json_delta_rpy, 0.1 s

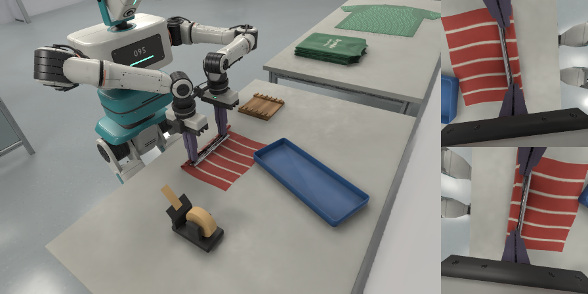R 464 -83 35, 0 0 -100, 99 12 0, 2. L 445 81 34, 0 0 -100, -99 -12 0, 2. Base. Camera 1065 -519 659, -57 53 -63, 73 68 -8

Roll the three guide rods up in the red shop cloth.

{"right": {"grip": 0.00}, "left": {"grip": 0.04}}
